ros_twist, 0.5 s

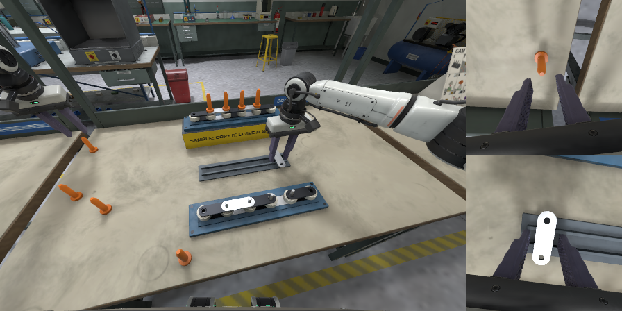R 550 -169 28, 0 0 -100, -20 98 0, 45. L 609 580 102, 23 11 -97, -43 90 0, 38. Base. Camera 150 0 453, 69 0 -72, 0 -100 0

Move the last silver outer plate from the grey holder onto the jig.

right_twist: {linear: {x: 0.000, y: 0.001, z: 0.004}, angular: {x: 0.00, y: 0.00, z: 0.00}}
right_gripper: {position: 0.017}
left_twist: {linear: {x: 0.000, y: 0.000, z: 0.000}, angular: {x: 0.00, y: 0.00, z: 0.00}}
left_gripper: {position: 0.038}
cmd_vel: {linear: {x: 0.000, y: 0.000}, angular: {z: 0.000}}
